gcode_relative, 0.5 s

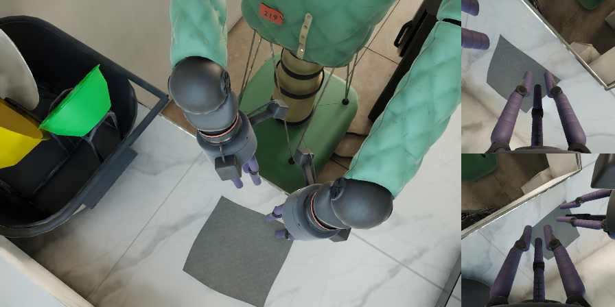R 620 168 1051, -2 32 -95, -13 94 32, 24. L 643 256 996, 9 -35 -93, -92 34 -21, 24. Camera 861 302 1787, -32 -23 -92, -56 83 -1

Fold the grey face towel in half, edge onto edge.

T1 G91 G1 X25.7 Y5.2 Z-37.5 A0.9 B0.2 C0.2 S23.6
T2 G91 G1 X0.0 Y-0.1 Z0.0
